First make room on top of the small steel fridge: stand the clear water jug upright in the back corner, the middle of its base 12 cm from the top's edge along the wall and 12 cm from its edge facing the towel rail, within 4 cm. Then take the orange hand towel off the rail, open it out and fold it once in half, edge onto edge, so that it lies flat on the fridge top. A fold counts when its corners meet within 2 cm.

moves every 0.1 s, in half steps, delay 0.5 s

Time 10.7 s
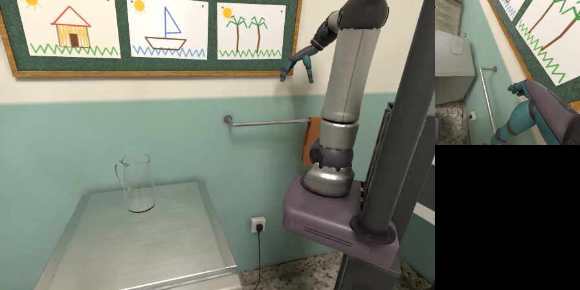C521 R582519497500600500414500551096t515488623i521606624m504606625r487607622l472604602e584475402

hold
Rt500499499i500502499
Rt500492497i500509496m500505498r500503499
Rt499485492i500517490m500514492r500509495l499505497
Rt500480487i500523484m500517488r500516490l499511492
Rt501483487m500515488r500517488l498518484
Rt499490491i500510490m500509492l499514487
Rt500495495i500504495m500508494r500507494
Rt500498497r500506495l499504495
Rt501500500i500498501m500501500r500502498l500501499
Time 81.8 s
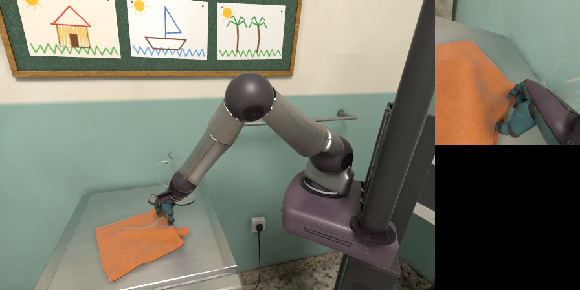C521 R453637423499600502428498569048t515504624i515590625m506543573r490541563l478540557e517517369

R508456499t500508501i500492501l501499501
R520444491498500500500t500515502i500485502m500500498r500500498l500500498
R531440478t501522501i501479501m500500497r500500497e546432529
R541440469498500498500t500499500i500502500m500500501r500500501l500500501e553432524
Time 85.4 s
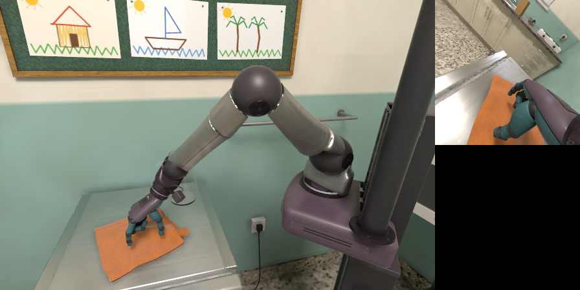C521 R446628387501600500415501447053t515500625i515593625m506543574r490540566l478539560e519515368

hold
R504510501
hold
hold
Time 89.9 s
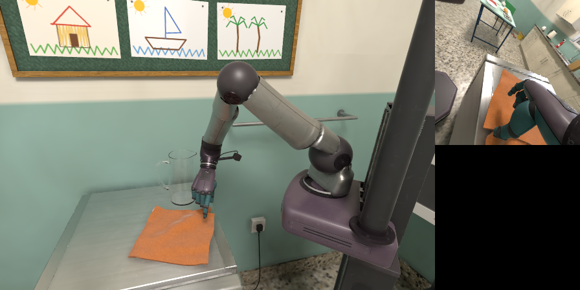C521 R494625424500600500478500402046t515504625i515587625m506543574r490540566l478539560e513512391

R516524516496512501500t500504500
R512526512496510501500e483524520
R507526507
R504528503m500499500r501500500
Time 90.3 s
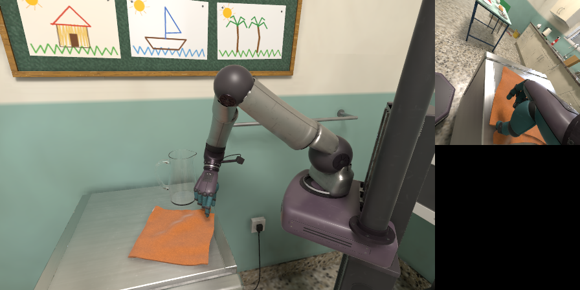C521 R496628426499600497472497404035t515511625i515579625m506543574r490540566l478539560e510515395

R502528502
R504526501
R504524501
R502516500
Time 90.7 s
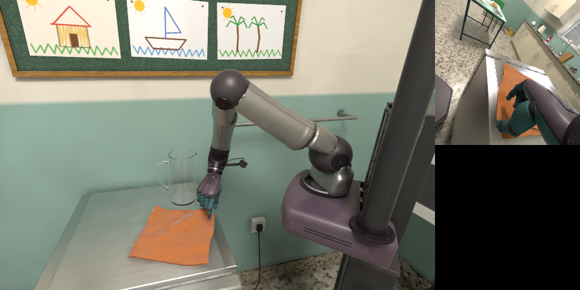C521 R497633428499600495466495406031t515515625i515578625m506544574r489540566l479539560e508518399

hold
hold
hold
Rt500505500i500495500
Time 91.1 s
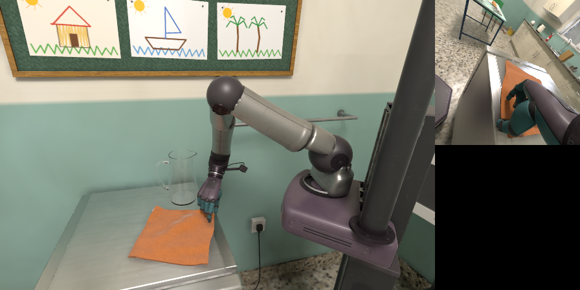C521 R497637428498600495466495406031t515515625i515578625m506543574r491540566l479539560e506521400

hold
hold
Rt499505500i500495500
hold
Rt499505500i500495500
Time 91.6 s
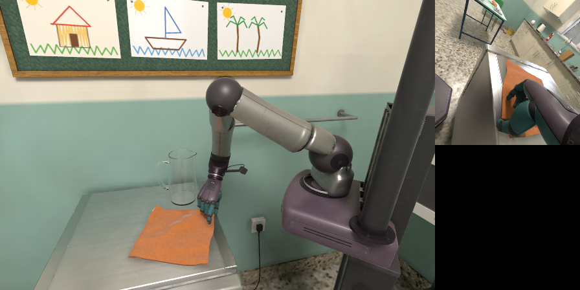C521 R497638428498600495466495406030t515515625i515578625m506543574r491540566l479539560e506522401

Rt500506500i500495500
Ri500495500
Rt500506500i500494500
Rt500507500i500494500
Ri501494500
Rt500507499i501493499
Rt500508499i501493499
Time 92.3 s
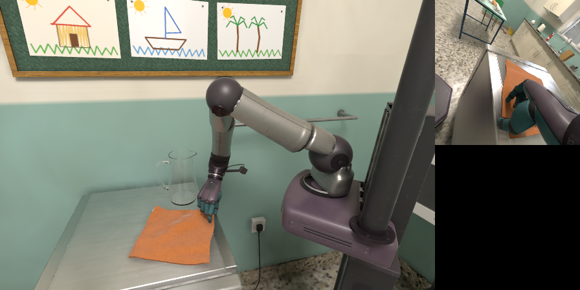C521 R497638428498600495466495406022t515520625i515571626m506543574r491540566l479539560e506522401

Ri500493500
Rt500505500
Rt500504500i500494500
Rt500504500i501492499
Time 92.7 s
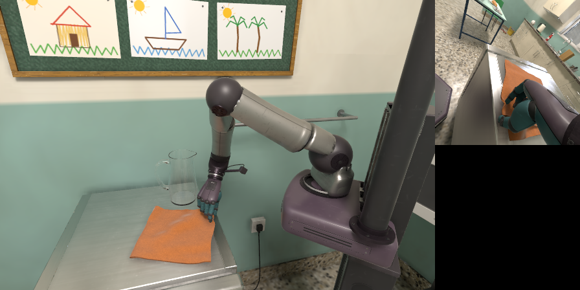C521 R497638428498600495466495406015t515525625i515566626m506543574r491540566l479539560e506522401

Rt500505500i501491499
Rt500505500i501492499
Rt500505500i501493499
Rt500506500i500496499
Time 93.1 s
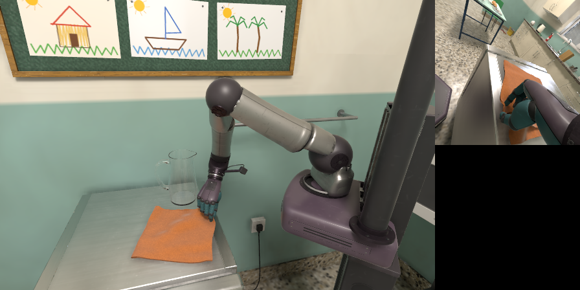C521 R497638428498600495466494406005t515532625i515561626m506543574r491540566l479539560e506522401

Rt500507499i500498499
Rt500509499
Rt502516495i503485495m500500499r500500499l500500499
Rt503528488i505472487m500500497r500500497l500500497
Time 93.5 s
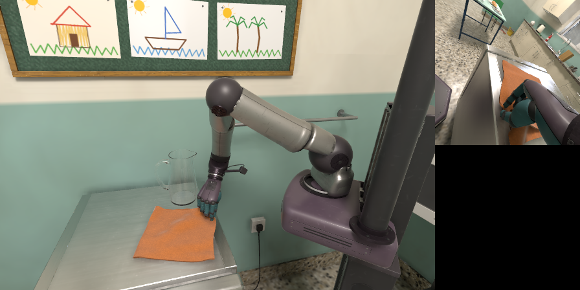C521 R497638428498600494466494406000t515536625i516555626m506543574r491540566l479539560e506522401

Rt505537480i508463479
Rm500500497r499500497
Rt504536481i507464479m500500497r499500497l501500498
Rm500500497l501501498
Rm500500497r500500497l501501498
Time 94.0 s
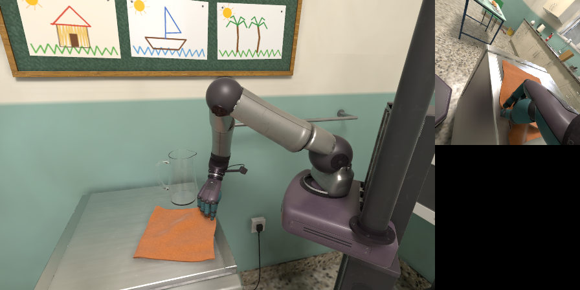C521 R497638428498600495466494406000t515538626i517553626m506543573r491540565l479539559e506522401

Rm500500497r500501497l500500498
Rm500500497l500500498
Rm500500497r500501497l500500498
Rm500500497l500501498
R504500503t504533484i507467482m500501498r500501498l500501498
R502490502500502500500t503529486i506471485
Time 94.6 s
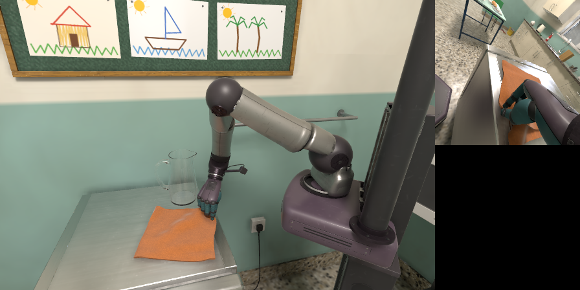C521 R497638428498600495466494406000t515539625i516552626m506543567r490540560l479540554e506522401

R500476502500504500500t503526489i505474488m500501499r500501499l500501499e508486489
R498462500500506500500t503524490i505476489m500501499r500501499
R498452500500508500500t502522491i504478490
R496450497500508500500t502521492i504479491
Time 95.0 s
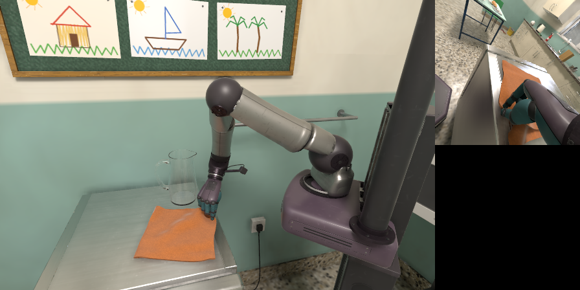C521 R497638428498600495466494406000t515539625i516553626m506543564r490541557l478541552e506522401

R496456499500508500500t502520493i504480492
R498470500500506500500t501519493
Ri504481492
Rt501519493i503482493
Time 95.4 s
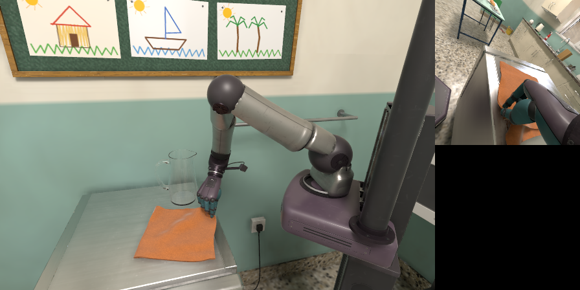C521 R497633428498600495463494407000t515539625i516552626m506545563r490543556l478542551e508519399

hold
Rt501518493
Rt501518493
hold
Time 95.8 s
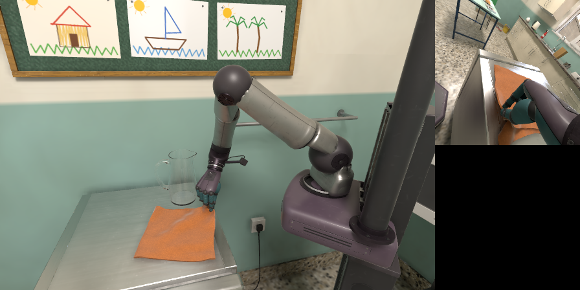C521 R496628428498600495460495409000t515539625i516552626m506545563r490543556l478542551e511514398

R502498500
hold
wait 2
Ri500483493
hold
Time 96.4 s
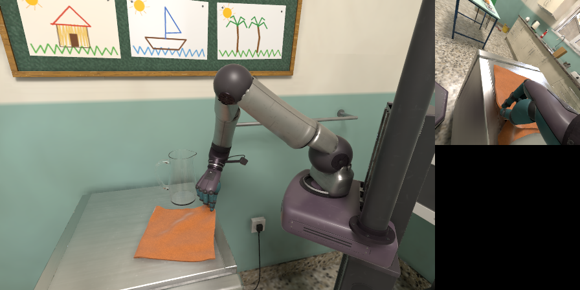C521 R496627428498600495460495409000t516539625i519551626m506545563r490543556l478542551e511514398

R500492500500502500500
R494482501500508500500
R482460501502518500500i498483493e521474481
R468436499502528498500e535458469
R454420499504536499500e548448460
R439412499504544499500t502518494e553446457
R427414500504546499500e553452457
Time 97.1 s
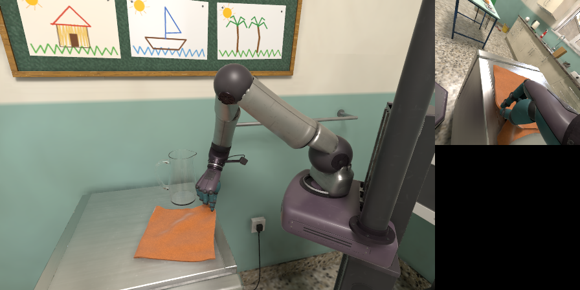C521 R495626428498600495459495409000t517539625i522551626m506545563r490543556l478542551e511513397

R419418498502548498500e549462456
R411424499503548496500e539474457
R403432500502550498500e528486460
R391442500502550498500e512500461
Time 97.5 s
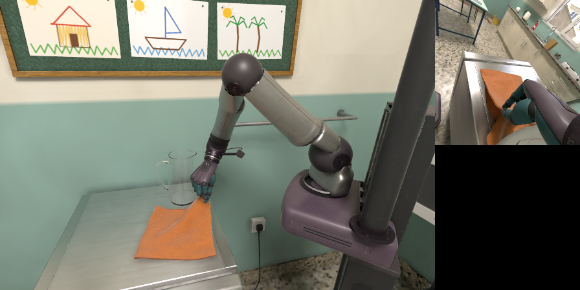C521 R488615428498600497443497418000t514539625i517551626m506545563r490543556l478542551e518505392

R379454501502550500500e497516465
R371462500502548500500e484528467
R365468499502548502500e476538470
R363474498500548502500e467546475
